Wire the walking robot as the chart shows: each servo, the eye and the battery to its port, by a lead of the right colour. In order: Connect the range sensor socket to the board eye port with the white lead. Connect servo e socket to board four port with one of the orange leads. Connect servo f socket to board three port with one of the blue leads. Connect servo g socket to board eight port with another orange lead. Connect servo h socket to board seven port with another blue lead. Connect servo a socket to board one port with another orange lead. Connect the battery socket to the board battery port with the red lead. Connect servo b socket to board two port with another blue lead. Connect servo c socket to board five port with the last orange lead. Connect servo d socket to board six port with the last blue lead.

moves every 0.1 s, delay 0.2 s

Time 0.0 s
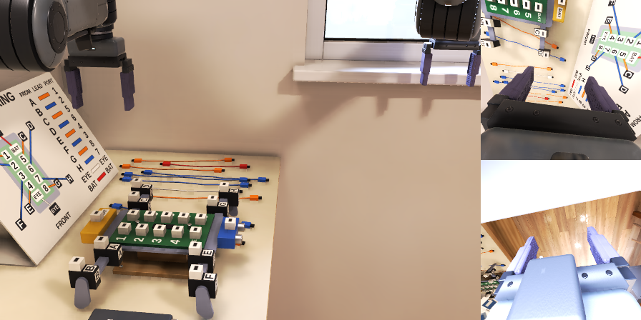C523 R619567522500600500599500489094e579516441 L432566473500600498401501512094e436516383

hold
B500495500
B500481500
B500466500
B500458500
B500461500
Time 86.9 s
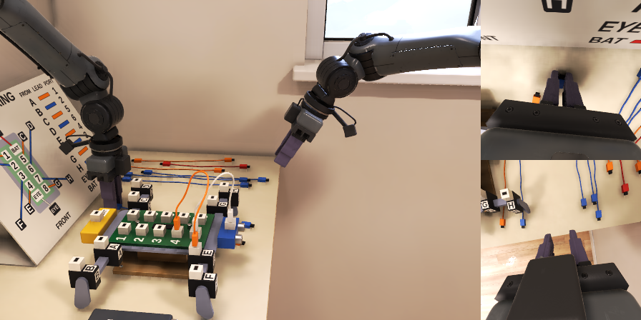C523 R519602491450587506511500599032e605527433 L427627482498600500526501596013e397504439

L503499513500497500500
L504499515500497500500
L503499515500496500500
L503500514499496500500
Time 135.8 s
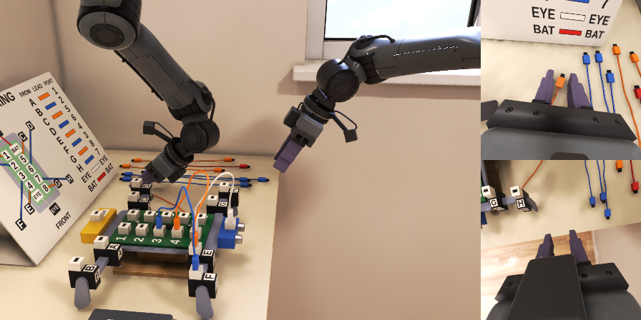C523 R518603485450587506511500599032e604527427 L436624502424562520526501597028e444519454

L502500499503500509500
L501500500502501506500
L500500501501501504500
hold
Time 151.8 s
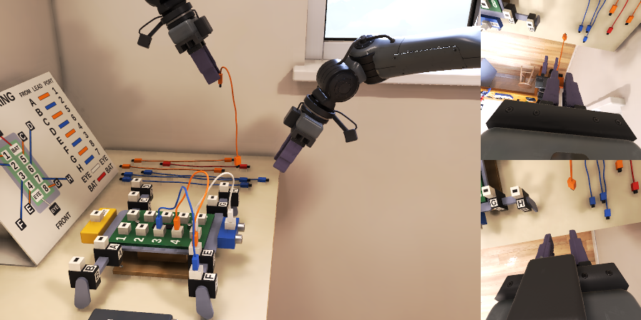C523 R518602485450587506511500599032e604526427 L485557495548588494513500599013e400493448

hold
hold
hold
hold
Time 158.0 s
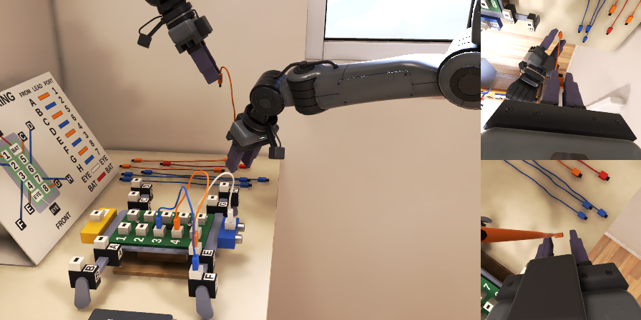C523 R496606493470587540578498563033e583534418 L485557496547588494513500599013e400493448

hold
R500500500500500500467
hold
hold
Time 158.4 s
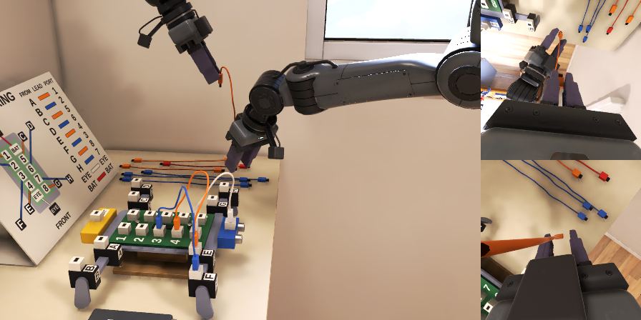C523 R496606493470586540578498563033e583534418 L485557495548588494513500599013e400493448

hold
hold
hold
hold
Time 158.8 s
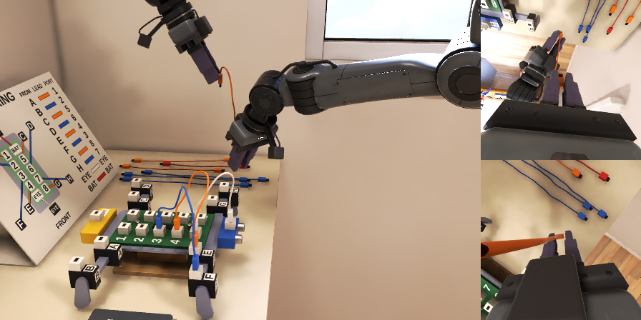C523 R496606493470586540578498563013e583534418 L485557495548588494513500599013e400493448

hold
R501499499500499500500 L500501499
R501498499500497500500 L500503498
R502496499500495500500 L500506496
R502493500500493500500 L500509494
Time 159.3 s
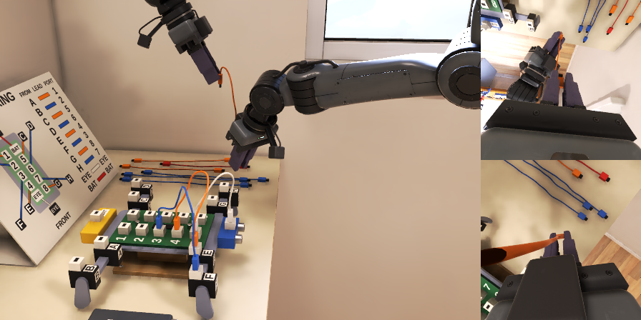C523 R496606493470586540577498564013e583534418 L485557495548588494513500599013e400493448

R503492499500492500500 L499511492500500499500
R503493498499491500500 L499513492
R503493498499490500500 L499514491
R504492498499489500500 L498513491
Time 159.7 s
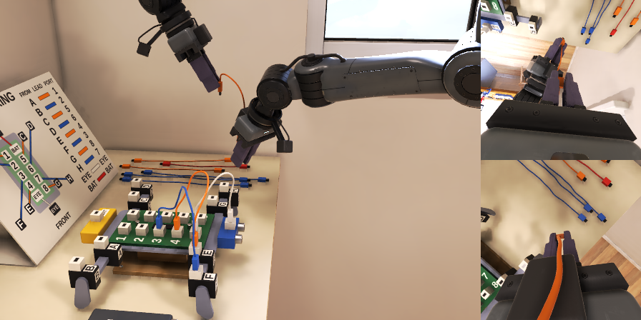C523 R497603492465586536570498572013e585534418 L485562492548587494513500599013e399494446

R504492498499489500500 L498513491
R502492499500490500500 L499514492
R502492499500490500500 L499514492e498501496
R503492498499490500500 L499513493
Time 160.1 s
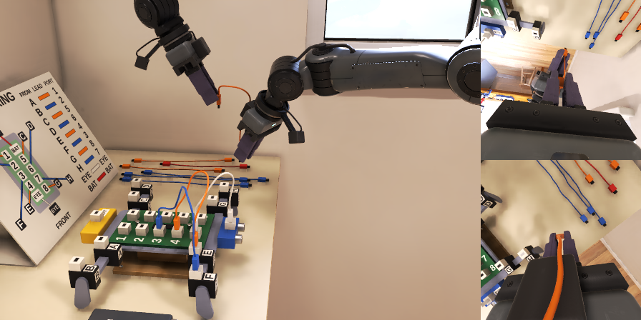C523 R499599491460587529557498582013e587534419 L484568489548587494513500599013e398495443

R504492498499490500500 L498513493
R504492499499490500500 L499513492
R504492498500490500500 L499512491499499499500
R504492498500490500500 L498512491
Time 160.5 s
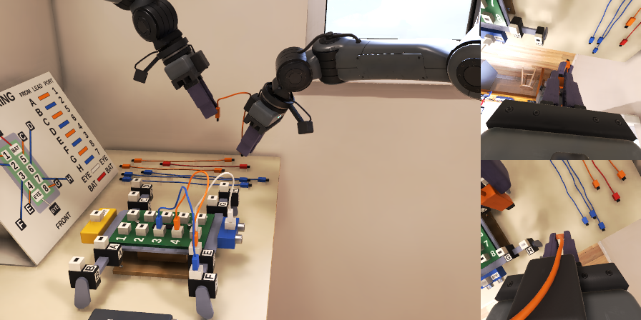C523 R500596490456587523544499590013e589532422 L484574485548587494513500599013e397496441

R504492498499490500500 L498513491500500500500
R504492499499490500500 L499513492
R504492499499490500500 L499512492
R504492498499490500500 L498512491
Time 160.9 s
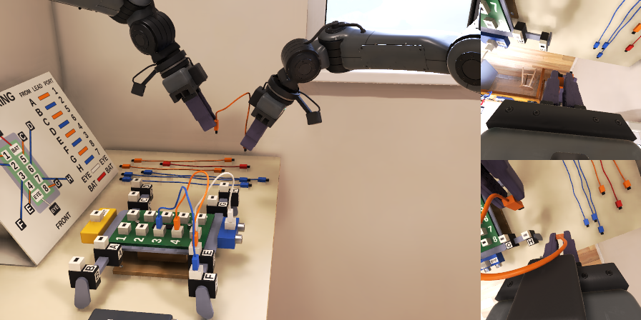C523 R502592490453587515530499596013e590530425 L483579481549587494512500599013e397498438

R503492498500490499500 L498512492
R502493498500492499500 L500510494
R502496499499495500500 L500507496
R502498500499497500500 L500505497
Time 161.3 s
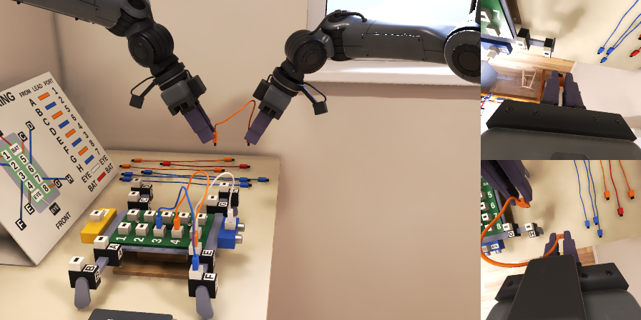C523 R503589489452587508515499599013e590528429 L483585478549587494512500599013e396499436

R501499501500498500500
hold
hold
B498500500
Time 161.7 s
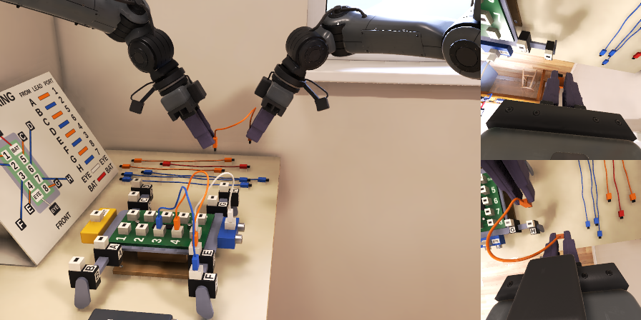C523 R504588489452587505510500599013e590527431 L483586477549587494512500599013e396500435

B491502500
B478505500
B463508500
B452510500
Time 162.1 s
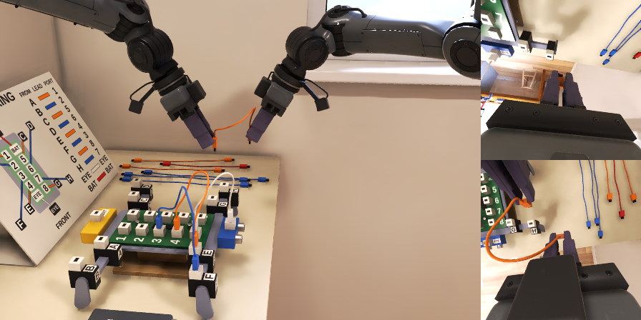C523 R503587487452587505510500599013e590527430 L482586475549587494512500599013e396500434

B447511499
B448511499
B455509500
B467507500
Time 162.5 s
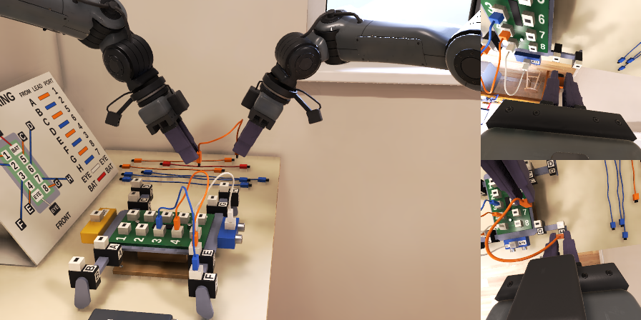C523 R496588466452587505511500599013e583527411 L475586454549587494513500599013e390500415

R501499502 B483504500
hold
hold
hold
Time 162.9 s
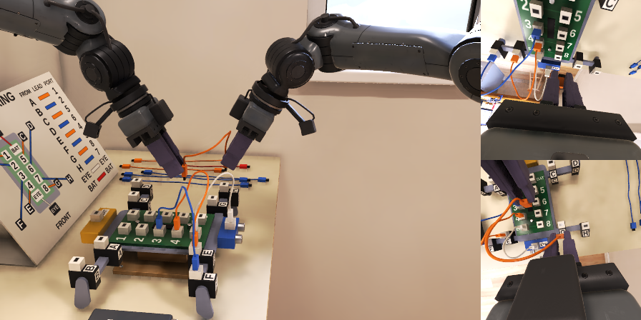C523 R492588453452587505511500599013e578527396 L471586441549587494512500599013e384500400

hold
hold
hold
R497503500 L503503498
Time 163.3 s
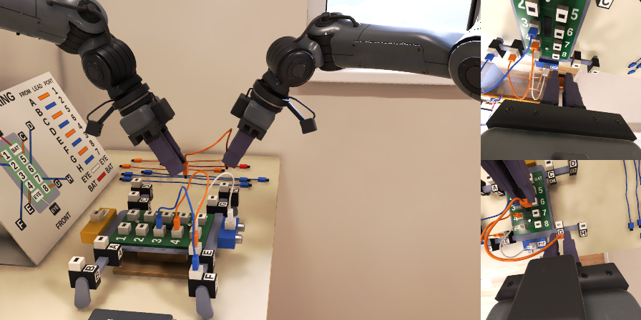C523 R492588454452587505511500599013e579527397 L471586443549587494513500599013e385500401

R493506499 L507507495
R489509499500500499500 L510512492
R488511499 L511514491
R489513499500500499500 L510515492
R491514499 L508516494
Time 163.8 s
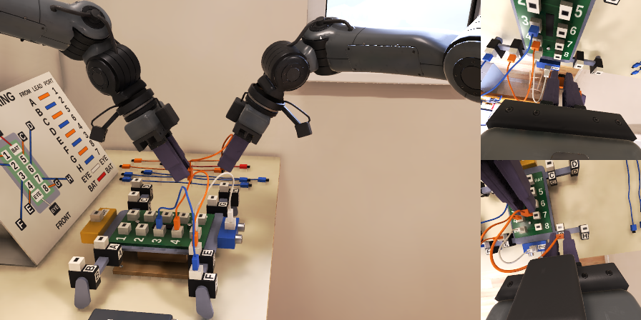C523 R489590454452588505511500599013e576527397 L474589441549587493513500599013e386502401

R494515500500500499500 L505517496500499501500
R497516500 L503517498
R499513500 L501515499
R500509499 L500512500
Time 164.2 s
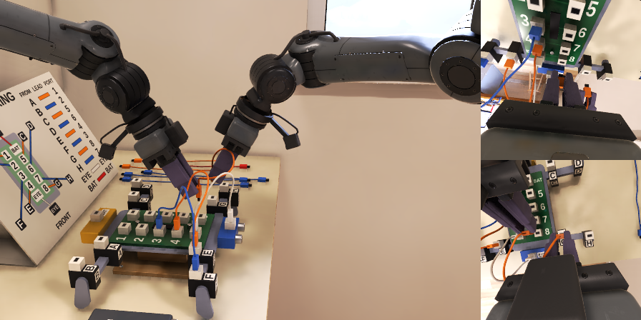C523 R485596454453588505511500599013e572527398 L477596438548587494512500599013e389507400

R500505499 L500507501
R501503500 L500503500
L499501500
R500500500 L499500500
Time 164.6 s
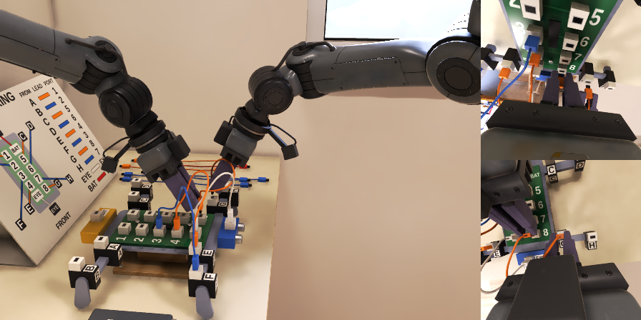C523 R485601454454588505510500599013e571527397 L478602438548587494512500599013e391509400

hold
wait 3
L500500501
hold
hold
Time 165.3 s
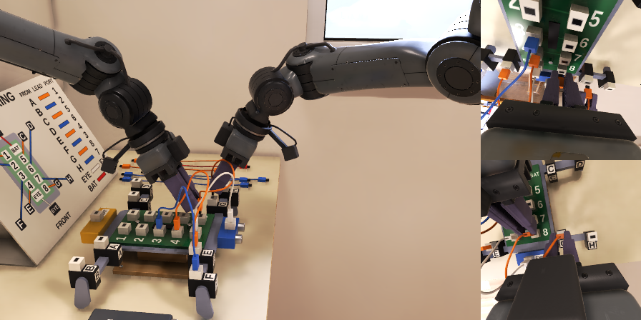C523 R485601454454588505511500599013e571527397 L478602438548587494512500599013e391509400

hold
R500502500 L501501501
R499503500 L501502501
R499503500 L500502500
R500502500 L499502500
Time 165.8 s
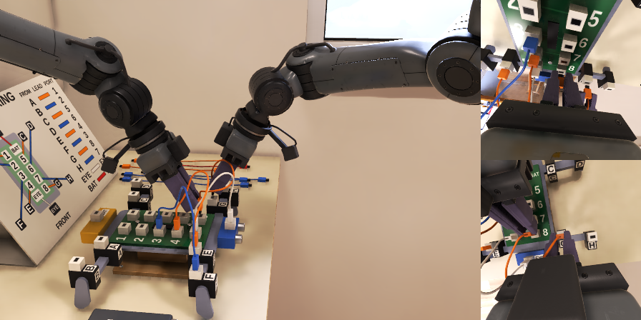C523 R485601454454588505511500599013e571527397 L478602438548587494512500599013e391509400

R500502500 L500503501500500499500
R500503500 L500503501
R500503500 L500503500
R500503500 L500503500
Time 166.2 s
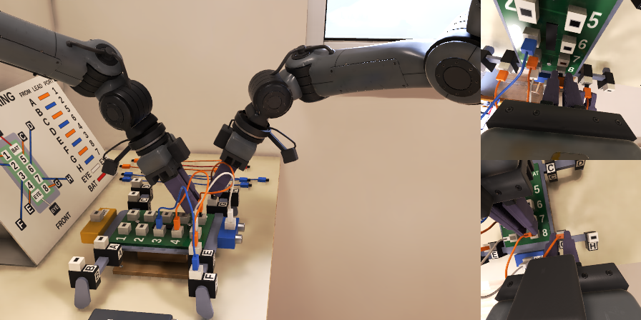C523 R485602454454588505511500599013e571527397 L478603438549587494512500599013e392509400

R500504500 L500504500
R500506500 L500506500
R500506499 L500507500
R500506499 L500508501
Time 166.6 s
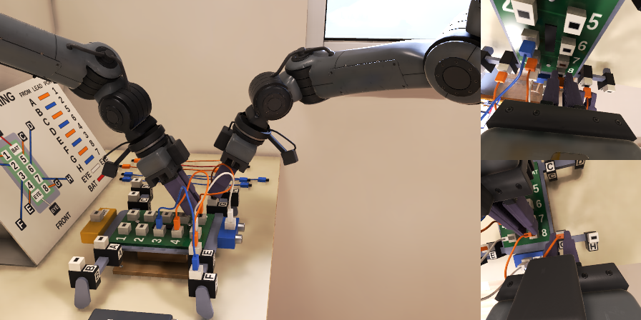C523 R485603454453588505510500599013e571527397 L478604438550587494512500599013e392510400

R500507499 L500507501
R500507499 L500506501
hold
hold
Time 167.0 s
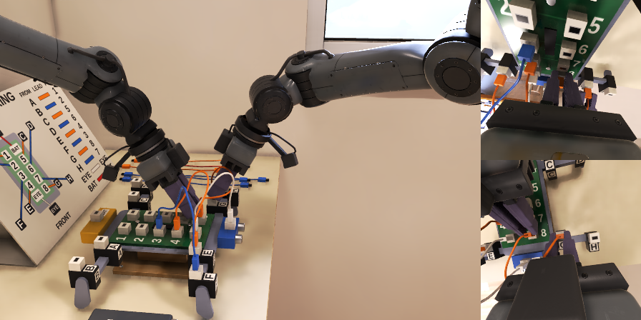C523 R485605454453588505511500599013e570527397 L478605438550586493512501599013e393510400

R500503499 L500503501
R500501499 L500501501
R500500499 L500499501
R500498499 L500498501
L500497501
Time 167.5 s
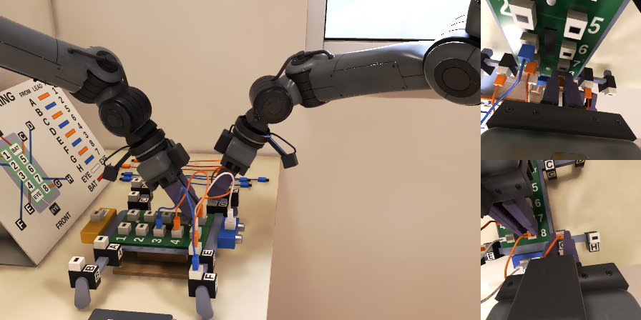C523 R485605454453588505511500599013e570527397 L478605438549587493512501599013e393510400

hold
hold
R500500499 L500499501
R500501500500500500515 L500501501501500500515
R500501500500500500512 L500501501501500500512
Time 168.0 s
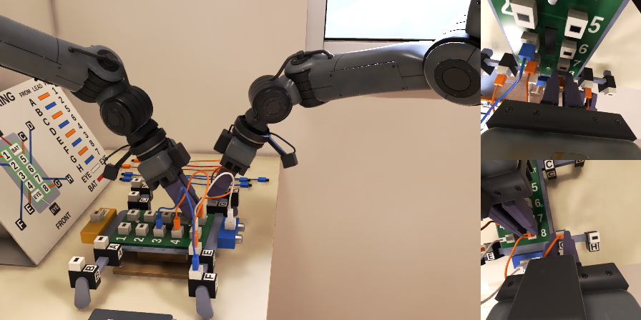C523 R485605454454589505511500599013e570527397 L478605438548587494512501599013e393510400

hold
hold
hold
R500500500
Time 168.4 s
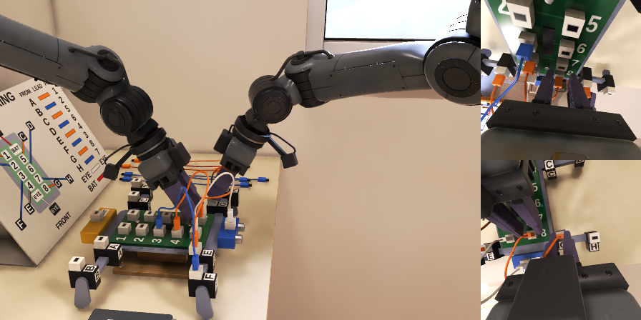C523 R485605454454589505511500599019e570527397 L478605439549587494512500599026e393510400

hold
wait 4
R500500501
hold
hold
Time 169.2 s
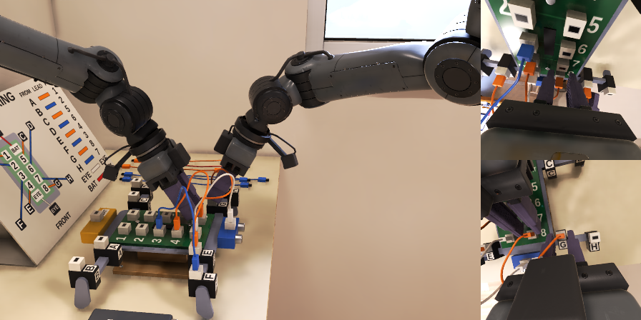C523 R485605454454589505511500599025e570527397 L478605438549587494512500599025e393510400

hold
R502496499 L498496500
R504490499500500500505 L496490500500500500505
R507481499 L492482501
R510475499499500500504 L490476502500500500504
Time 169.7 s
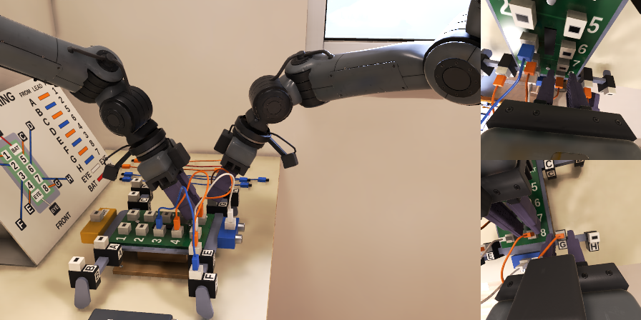C523 R485604454454588505511500599025e571527397 L477605438549587494512500599025e392510400

R513476499 L488475503
R515480500500500501500 L487478503
R518485500 L485482505
R523488501 L484486508
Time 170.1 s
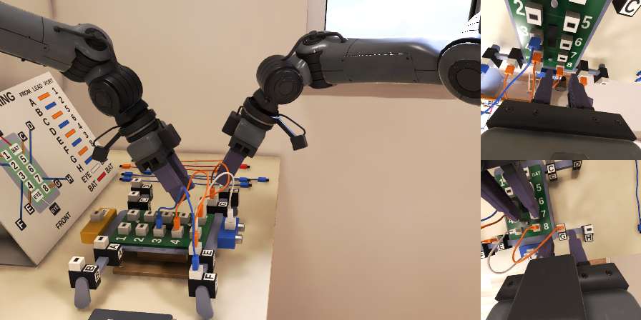C523 R490595453454589505511500599030e576527396 L473596439548587495512500599029e387505399

R527491503500500501500 L482488511
R530493504500500502500 L481490513
R533495504 L480492515
R534495504500500501500 L480494515500501500500
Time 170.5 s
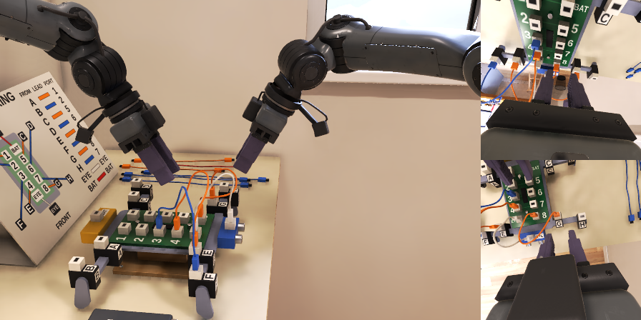C523 R500589454452588506511500599029e584527395 L466589442548587494512500599029e383499399

R526497503 L484497512
R517500502 L489499508
R508501501 L493500504
hold
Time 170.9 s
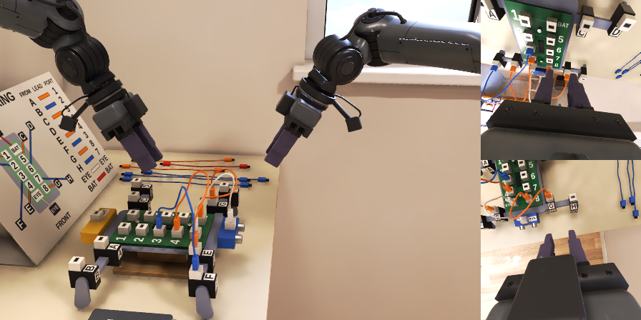C523 R513587456451587506511500599029e593526393 L458586448549587494513500599029e381496400

L500500500
hold
B501500500
B507500500
B518499500
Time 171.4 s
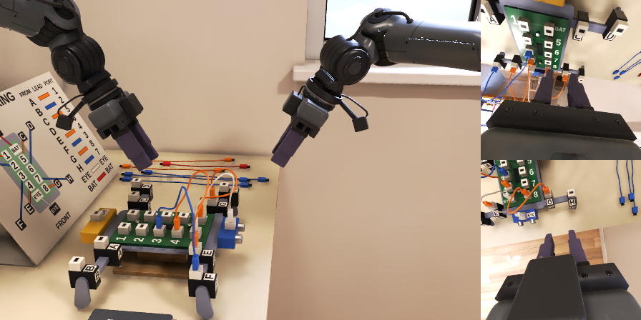C523 R515587456451587506511500599029e594526393 L456586449548587494513500599029e381495400

B531498500
B543497500
B551497500
B557497500
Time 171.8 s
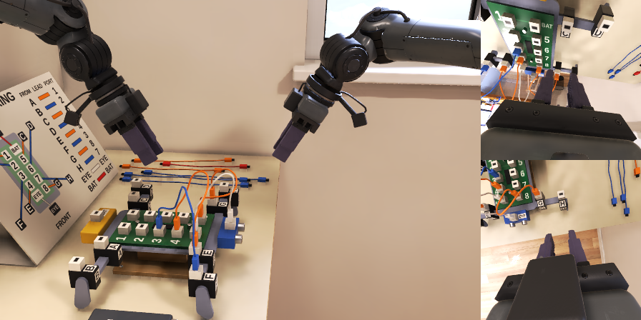C523 R517587465451587506511500599029e595526400 L458586458548587494513500599029e382495407

B561496500
B562496500
B561496500
R500500500 B556497500
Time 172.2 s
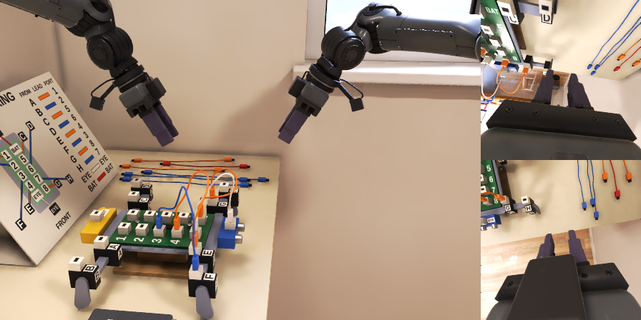C523 R521587491451587506511500599029e600526424 L463586484548587494513500599029e387495431

B548497500
B538498500
B527498500
B515499500
